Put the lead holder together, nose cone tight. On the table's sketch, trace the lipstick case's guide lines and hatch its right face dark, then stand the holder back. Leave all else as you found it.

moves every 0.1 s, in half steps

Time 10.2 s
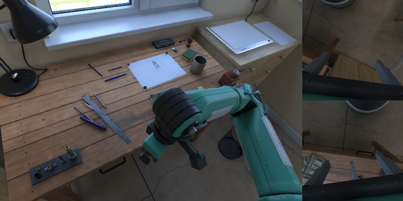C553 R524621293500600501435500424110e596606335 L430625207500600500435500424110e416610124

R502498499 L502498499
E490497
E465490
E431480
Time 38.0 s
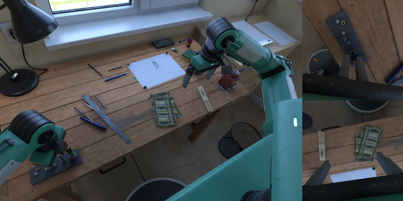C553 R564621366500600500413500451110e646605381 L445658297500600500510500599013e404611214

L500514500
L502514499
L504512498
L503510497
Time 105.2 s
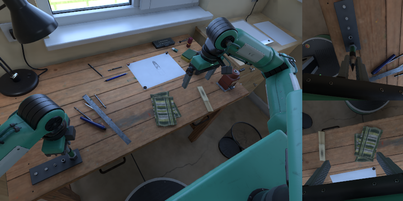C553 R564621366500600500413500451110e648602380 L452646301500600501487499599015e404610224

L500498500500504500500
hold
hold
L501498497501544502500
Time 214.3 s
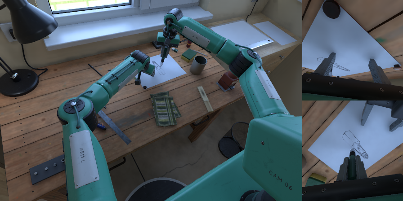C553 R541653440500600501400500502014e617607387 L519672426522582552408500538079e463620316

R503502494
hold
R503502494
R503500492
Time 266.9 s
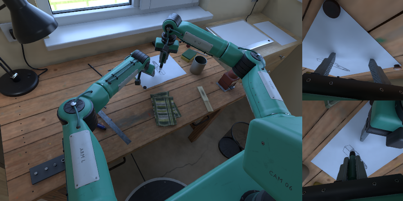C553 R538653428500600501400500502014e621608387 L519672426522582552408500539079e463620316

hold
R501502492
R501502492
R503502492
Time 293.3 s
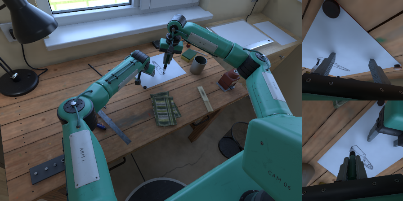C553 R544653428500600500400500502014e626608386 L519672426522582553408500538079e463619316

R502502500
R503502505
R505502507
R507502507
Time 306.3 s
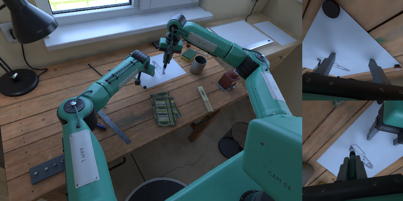C553 R544653429500600500400500502014e626608386 L519672426522582553408500538079e463619316

R507502509
R507502509
R507502509
R507502509
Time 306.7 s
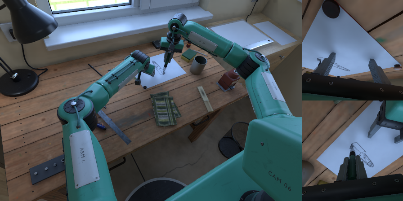C553 R545653431500600499400500502014e626608386 L519672426522582553408500538079e463619316

R509502509
R509502507
hold
hold
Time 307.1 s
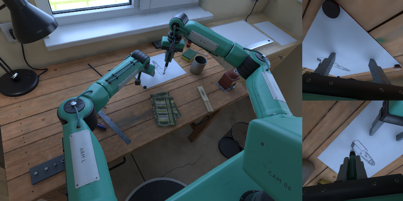C553 R546653432500600500400500502014e626608386 L519672426522582553408500538079e463619316

R500498500
R496494497
R490492488
R483494479
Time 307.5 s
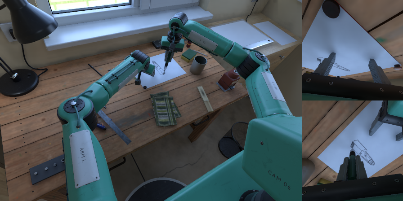C553 R545652432500600500400500502014e626608386 L519672426522582553408500538079e463619316

R485496480
R492500483
R498504490
R499506496
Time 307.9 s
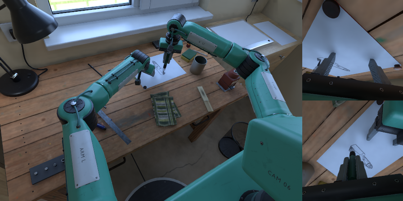C553 R543653429500600500400500502014e626608386 L519672426522582553408500538079e463619316

R498504500
R500502500
R504502503
R507502507
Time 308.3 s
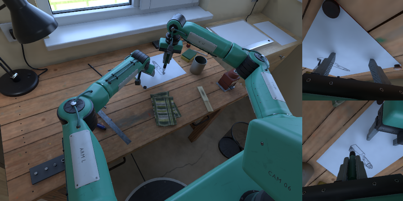C553 R544653429500600500400500502014e625608386 L519672426522582553408500538079e463619316

R507502509
R507502509
R507502509
R509502509
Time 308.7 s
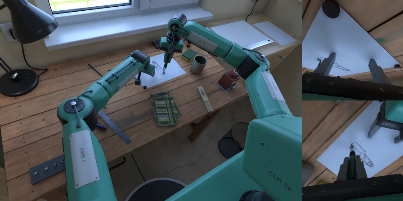C553 R545653431500600500400500502014e626608386 L519672426522582553408500538079e463619316

R507502509
R507502509
hold
R502500502
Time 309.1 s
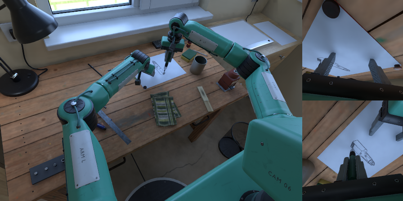C553 R546653432500600500400500502014e626608386 L519672426522582553408500538079e463619316

R500496500
R498492498
R490492488
R483496479
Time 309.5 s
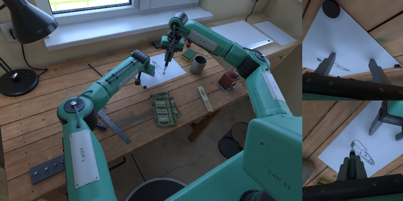C553 R545652432500600500400500502014e626608386 L519672426522582553408500538079e463619316

R487500480
R492500485
R497502491e498496500
R499504496
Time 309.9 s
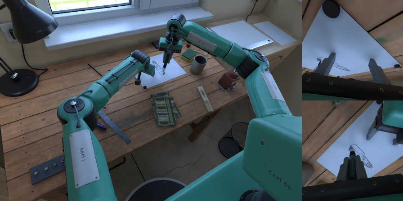C553 R543653429500600500400500502014e625608386 L519672426522582553408500538079e463619316

R500504498
hold
R503502505
R507502509
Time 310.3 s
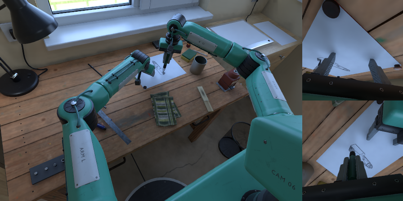C553 R544653429500600500400500502014e625607386 L519672426522582553408500538079e463619316

R507502509
R507502507
R507502507
R507502509
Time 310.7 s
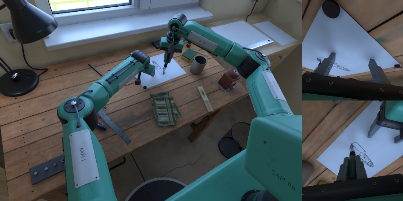C553 R545653431500600500400500502014e626607386 L519672426522582553408500538079e463619316

R507502509
R507502507
R505502505
hold
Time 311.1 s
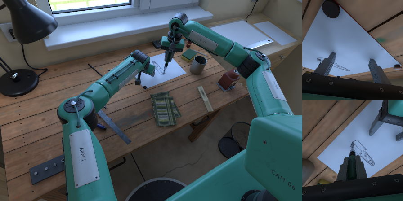C553 R546653432500600500400500502014e626607386 L519672426522582553408500538079e463619316

R500496500
R498492498
R492492489
R485496480
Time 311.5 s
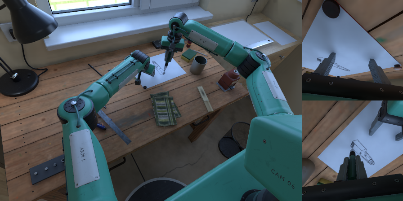C553 R545652432500600500400500502014e626607386 L519672426522582553408500538079e463619316

R487500480
R492502485
R495504491
R499504496
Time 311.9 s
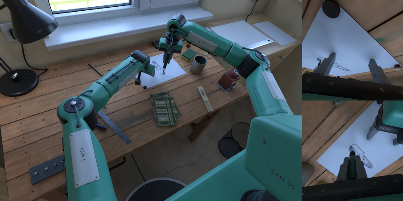C553 R543653429500600500400500502014e625607386 L519672426522582553408500538079e463619316

hold
R500502500
R503502505
R505502507
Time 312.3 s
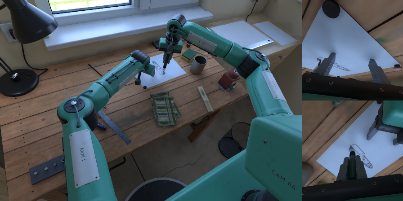C553 R544653429500600500400500502014e625607386 L519672426522582553408500538079e463619316

R507502509
R507502509
R507502509
R507502509
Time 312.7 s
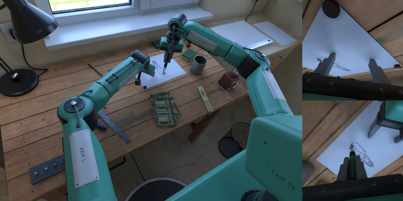C553 R545653431500600500400500502014e626607386 L519672426522582553408500538079e463619316

R507502509
R507502509
R505502507
R504500503
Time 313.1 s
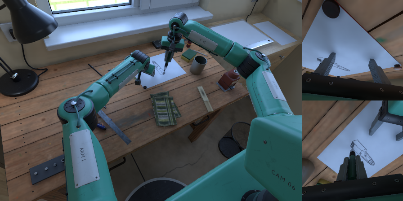C553 R546653433500600500400500502014e626607386 L519672426522582553408500538079e463619316

R500496498
R497492495
R490492488
R483494481
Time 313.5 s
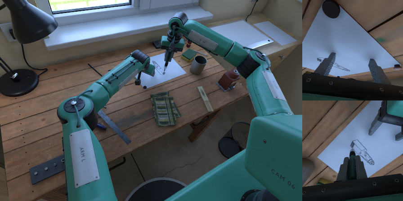C553 R545652432500600500400500502014e626607386 L519672426522582553408500538079e463619316

R485498480
R490500484
R497500491
R499498496
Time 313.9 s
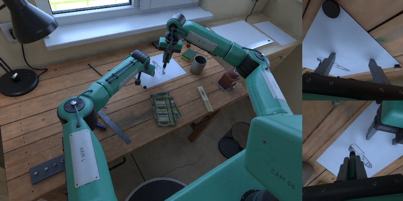C553 R543652429500600500400500502014e625607386 L519672426522582553408500538079e463619316

hold
hold
R500502498
R500506498
R500504500
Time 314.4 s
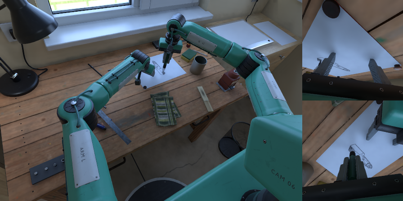C553 R543653429500600500400500502014e625607386 L519672426522582553408500538079e463619316

hold
R503500505
R505502507
R507500507
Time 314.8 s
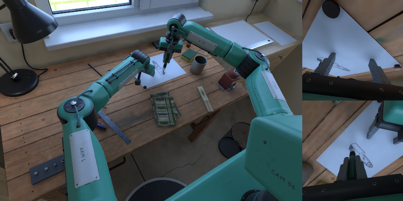C553 R544653430500600500400500502014e625607386 L519672426522582553408500538079e463619316

R507500507
R507502507
R507502507
R507502509
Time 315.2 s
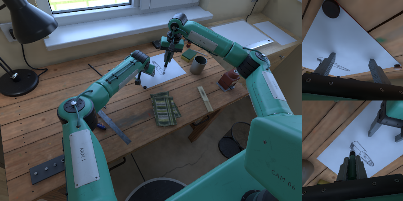C553 R545653432500600500400500502014e626607386 L519672426522582553408500538079e463619316

R507502509
hold
hold
R500498498
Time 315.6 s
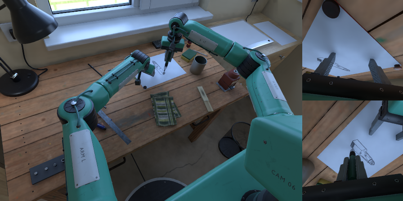C553 R546653433500600500400500502014e626607386 L519672426522582553408500538079e463619316

R499494496
R490492488
R483492481
R485496481
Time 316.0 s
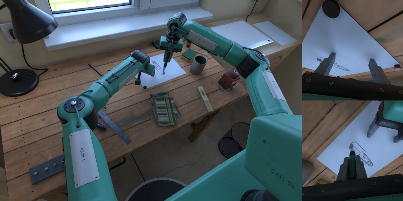C553 R544652430500600500400500502014e625607386 L519672426522582553408500538079e463619316

R492500485
R495506491
R499506496
R500504500
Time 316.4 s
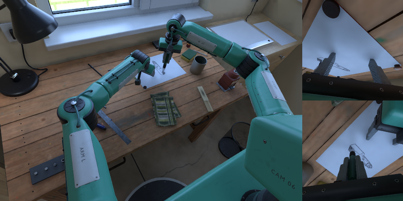C553 R543653429500600500400500502014e625608386 L519672426522582553408500538079e463619316

hold
R504502503
R505504507
R507504509
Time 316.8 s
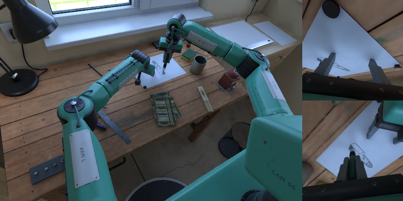C553 R544653430500600500400500502014e625608386 L519672426522582553408500538079e463619316

R507502509
R507502509
R507502509
R507502509
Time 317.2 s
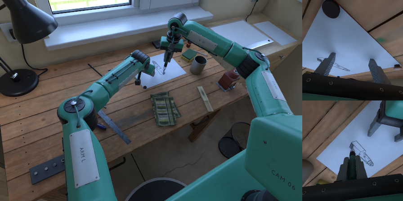C553 R545653432500600500400500502014e625607386 L519672426522582553408500538079e463619316

R507502507
R505502505
hold
R500498498
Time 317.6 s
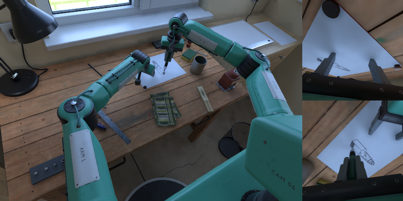C553 R546653433500600500400500502014e626607386 L519672426522582553408500538079e463619316

R499492496
R490492488
R483494481
R485498481
